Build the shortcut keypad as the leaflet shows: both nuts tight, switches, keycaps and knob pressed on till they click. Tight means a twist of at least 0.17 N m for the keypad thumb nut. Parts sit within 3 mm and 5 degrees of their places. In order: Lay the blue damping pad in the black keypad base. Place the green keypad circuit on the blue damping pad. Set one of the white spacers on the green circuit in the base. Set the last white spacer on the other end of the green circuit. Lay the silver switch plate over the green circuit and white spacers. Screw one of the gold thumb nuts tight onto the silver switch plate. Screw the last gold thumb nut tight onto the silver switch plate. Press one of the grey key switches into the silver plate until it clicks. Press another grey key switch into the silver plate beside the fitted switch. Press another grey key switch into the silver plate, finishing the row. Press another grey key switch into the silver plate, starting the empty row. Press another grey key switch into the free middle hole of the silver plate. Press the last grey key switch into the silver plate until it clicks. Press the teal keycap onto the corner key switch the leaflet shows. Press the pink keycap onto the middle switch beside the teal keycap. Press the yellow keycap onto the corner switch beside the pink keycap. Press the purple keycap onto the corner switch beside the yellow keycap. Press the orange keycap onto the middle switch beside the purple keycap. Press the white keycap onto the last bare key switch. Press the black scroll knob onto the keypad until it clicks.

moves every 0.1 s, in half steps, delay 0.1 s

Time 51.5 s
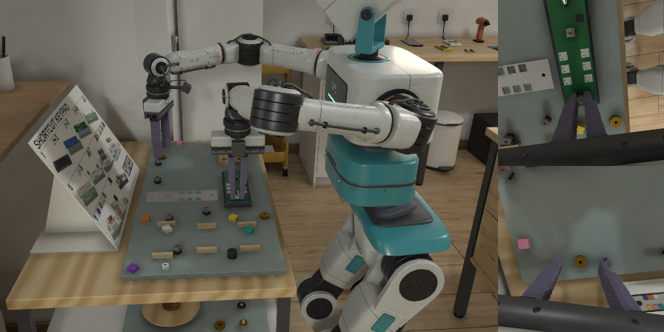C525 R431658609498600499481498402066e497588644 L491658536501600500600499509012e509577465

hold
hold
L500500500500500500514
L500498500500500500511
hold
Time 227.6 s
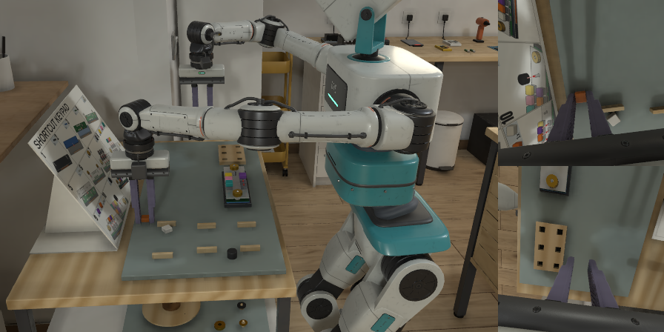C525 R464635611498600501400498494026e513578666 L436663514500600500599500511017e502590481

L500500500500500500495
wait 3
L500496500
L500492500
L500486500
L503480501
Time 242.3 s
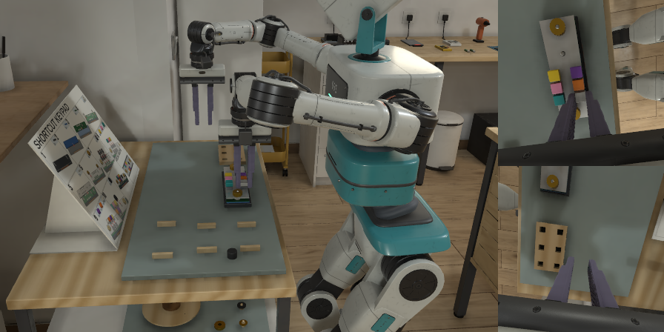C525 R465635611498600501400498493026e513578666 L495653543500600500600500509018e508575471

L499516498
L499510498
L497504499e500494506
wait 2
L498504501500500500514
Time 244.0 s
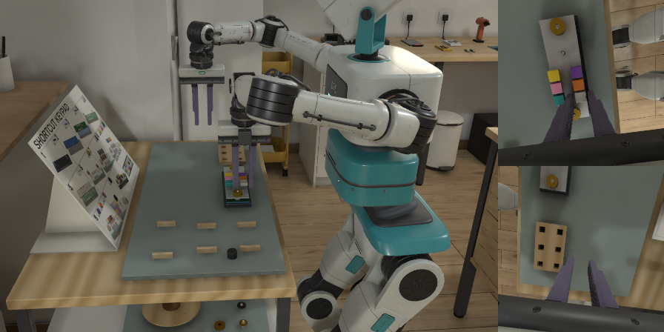C525 R464635611498600501400498494026e513578666 L495653543501600500600499509026e508574471

L499468498
L497474480
L496486457
L494498428
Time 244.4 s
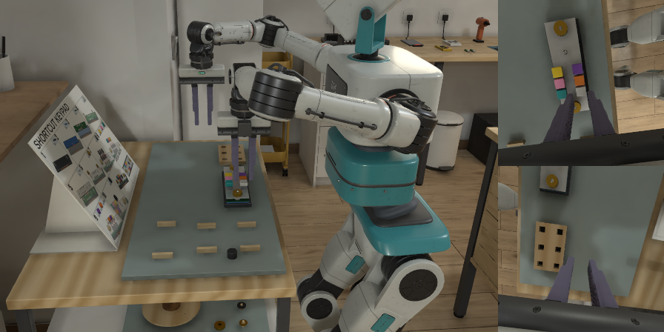C525 R464635611498600501400498494026e513578666 L495648543501600500600499509026e509571469

L492506403
L492510391
L491514387e555516413
L490516385e561514420
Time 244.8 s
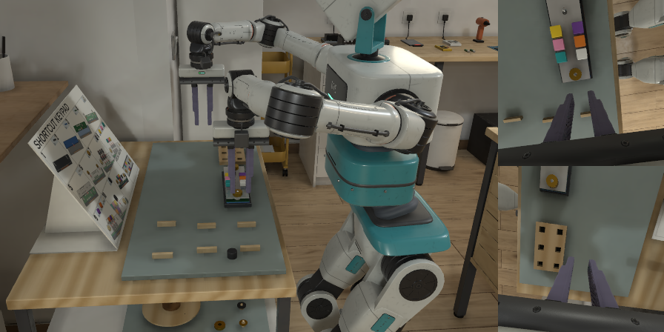C525 R464635611498600501400498493026e513578666 L493648522501600500600499509026e517574451

L489514383498498501500
L490514385
L489516389
L491520406
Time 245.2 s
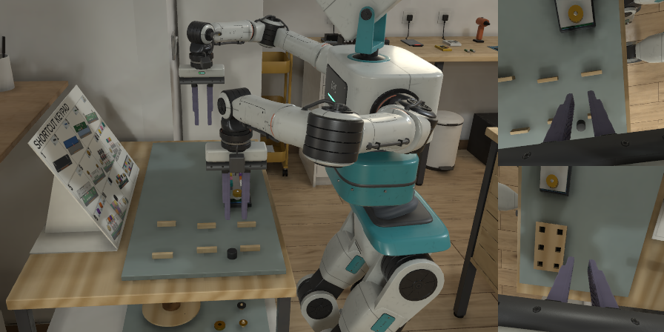C525 R464635611498600501400498494026e513578666 L491651496500600501600499510026e532578434

L493522424
L496520451
L498516475
L499510492
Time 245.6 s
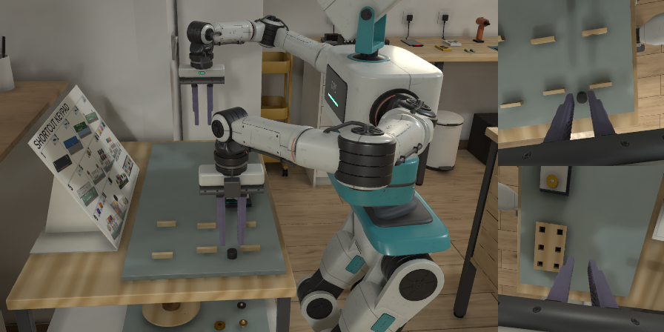C525 R464635611498600501400498494026e513578666 L489656479501600500600499510026e542583426

L499504498
hold
hold
L501514502500500500504
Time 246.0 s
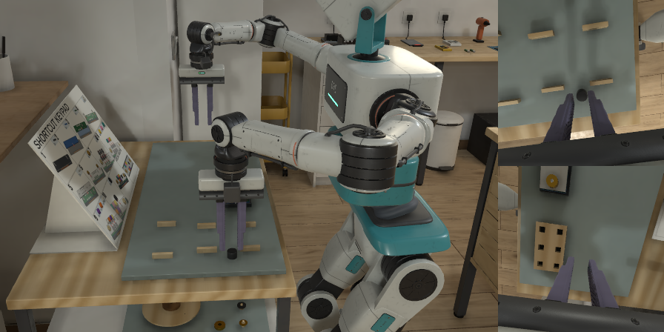C525 R464635611498600501400498494026e513578666 L489657478501600500600499510026e542584426

L501528502e498500501
L503528501e498502501
L500520500
L500512500
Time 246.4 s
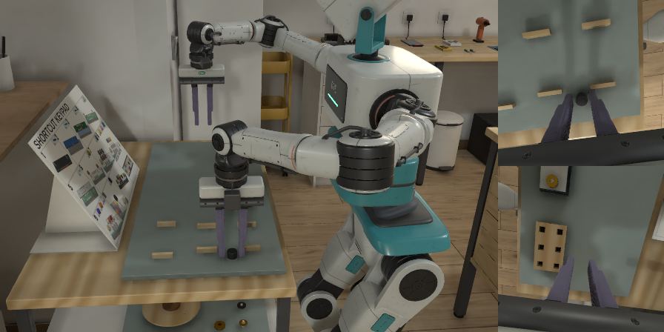C525 R464635611498600501400498493026e513578666 L489662478501600500600499510030e542584426

L500504500
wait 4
L500502500500500500495
hold
hold
hold
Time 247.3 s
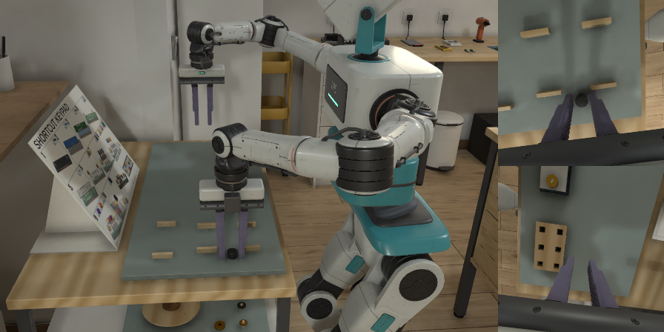C525 R464635611498600501400498493026e513578666 L489663478501600500600499510030e541585426

L502502499500500500495
hold
L500502500499500498495
hold
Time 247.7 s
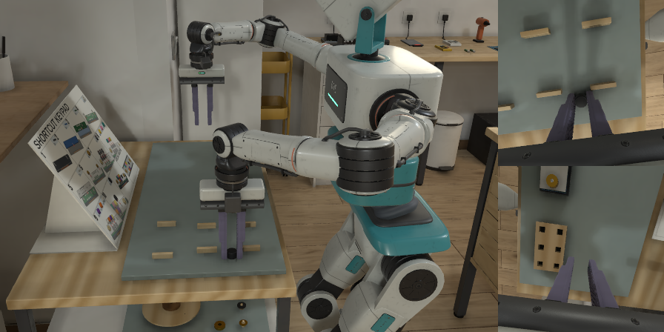C525 R464635611498600501400498494026e513578666 L489663478500600500600500510021e542585426

L500498500
L500490500
L500480500
L500470500
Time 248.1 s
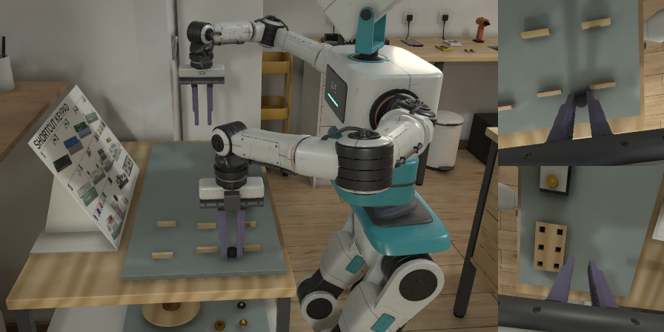C525 R464635611498600501400498494026e513578666 L489661478501600499600499510021e541584426

L499466511
L499468534
L499474566
L500480597e440474546
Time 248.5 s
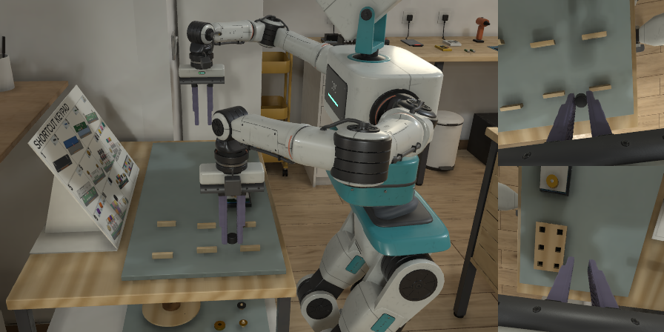C525 R464635611498600501400498494026e513578666 L489655483501600499600499510021e540582428

L498484617e427472563
L499486625e424476575
L499488625e429480582
L499490625503500501500e435482588
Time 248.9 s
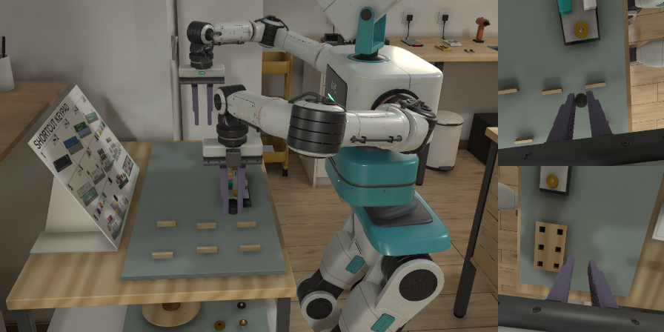C525 R464635611498600501400498494026e513578666 L489651506501600499600499510021e524576442

L498490623
L498486623
L498486623
L498488623
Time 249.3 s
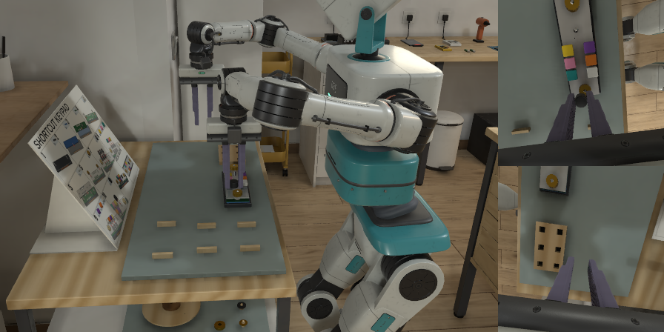C525 R464635611498600501400498494026e513578666 L489648537501600499600499510021e511573463

L499492614
L498500598
L499510570e493502566
L499518539
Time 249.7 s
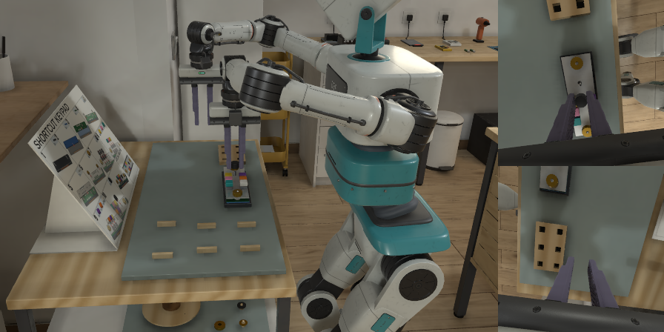C525 R464635611498600501400498494026e513578666 L489647561501600499600499510021e505573487

L498516513
hold
L500502500
hold
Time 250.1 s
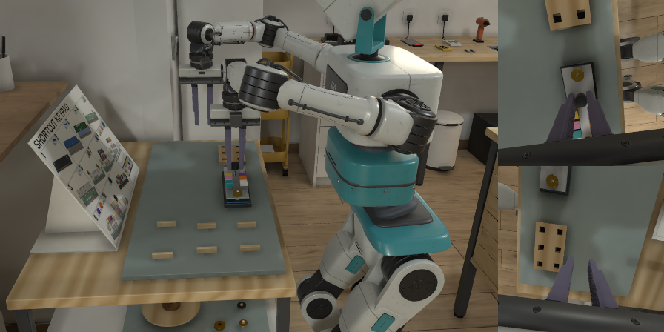C525 R464635611498600501400498493026e513578666 L489650564501600500600499510021e504574492

hold
L499506498
L499510498
L500508500
L500504500
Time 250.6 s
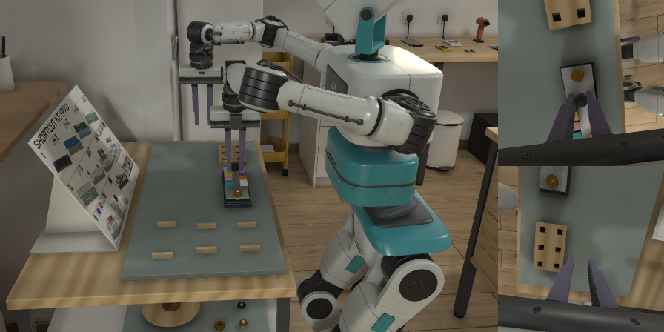C525 R464635611498600501400498493026e513578666 L489651564501600500600499510021e504574492

hold
L501502502
L501504502
L499504503
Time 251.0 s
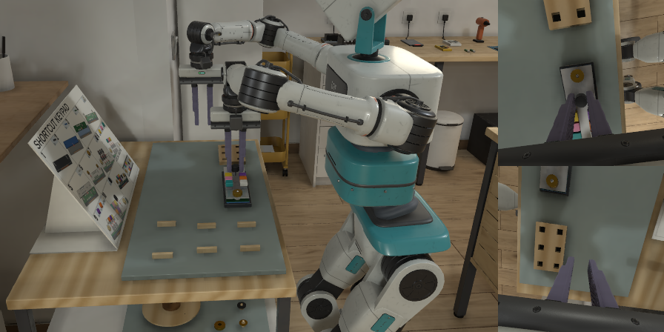C525 R464635611498600501400498494026e513578666 L489652564501600500600499510021e504575492

L498502501
L499502498
L499506498
L502506499
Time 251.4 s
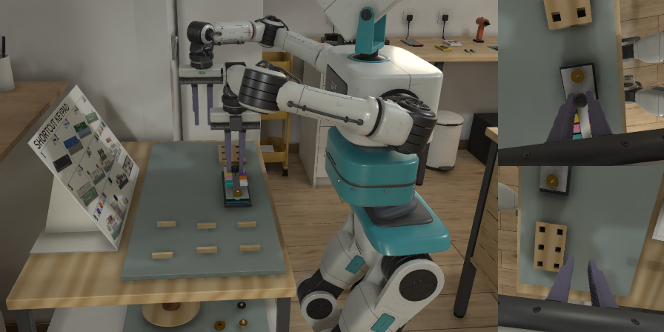C525 R464635611498600501400498494026e513578666 L489653564501600500600499510021e504575492

L502504499
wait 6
L502500499
hold
hold
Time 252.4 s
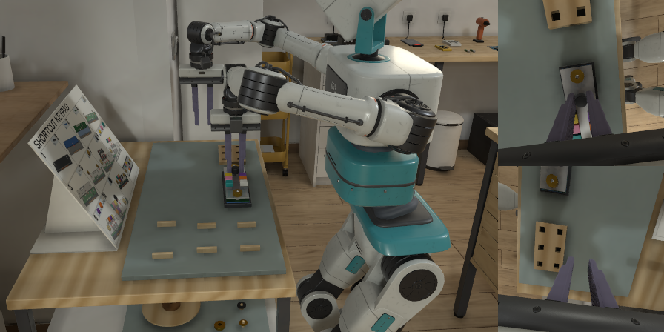C525 R464635611498600501400498494026e513578666 L489653564500600500600500510021e504576492

L502510499
L502516499
L502512499
L502508499
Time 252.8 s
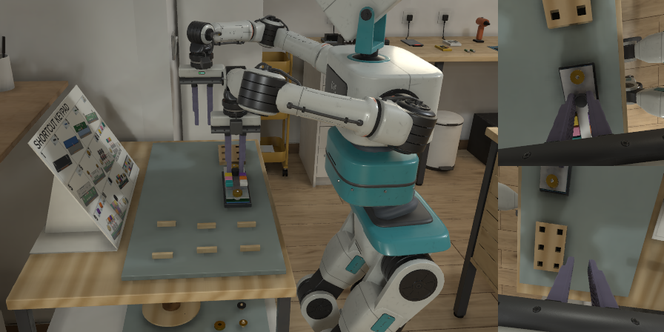C525 R464635611498600501400498494026e513578666 L489655564500600500600500510021e503576492

hold
hold
L501506497
L501504497
L501502497
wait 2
L501502497500500500515
L501502497500500500509
hold
L500502500
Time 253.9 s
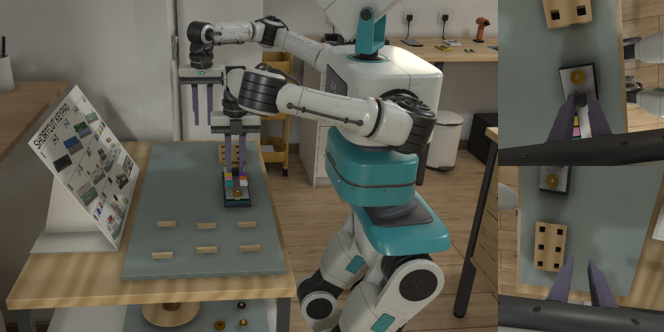C525 R464635611498600501400498494026e513578666 L489655564500600500600500510029e503576492

L500496500
L500486500
L500474500
L500462500
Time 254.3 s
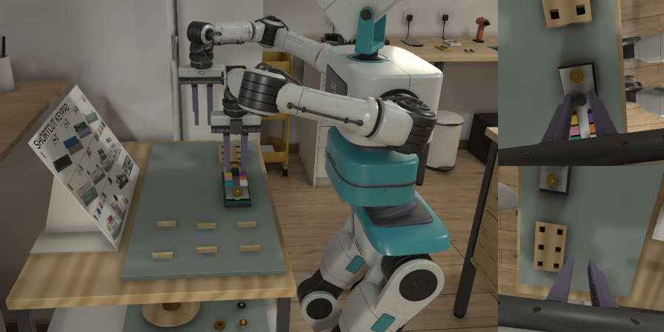C525 R464635611498600501400498494026e513578666 L489654564500600500600500510030e504576491

L498460488
L498466463
L499474430
L499474399
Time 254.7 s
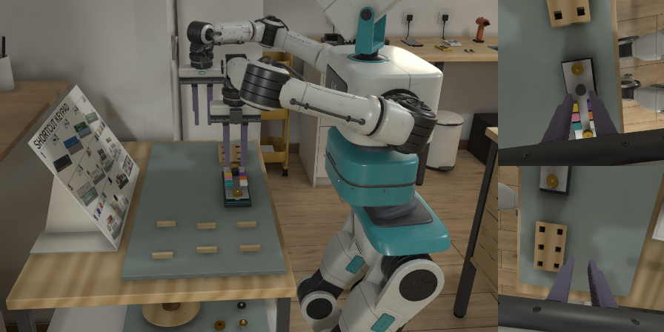C525 R464635611498600501400498494026e513578666 L489647562500600500600500510030e505572487

L498476378
L500480371e542492388
L499480369e553492391
L499478369
